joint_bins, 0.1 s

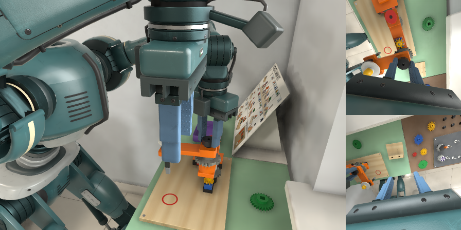R joints 128 51 -96 93 -64 112 -133, 420 -268 1096, 0 0 -100, -1 -100 0, 54. L joints 112 12 -99 89 112 -87 133, 434 -8 948, 0 0 -100, 86 -51 0, 30. Torso joints 281. Base. Camera 483 -530 1253, -23 88 -42, 97 25 0

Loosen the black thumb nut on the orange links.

128 128 128 127 128 129 128 126 134 127 121 129 134 133 160 50 127 128 128 128
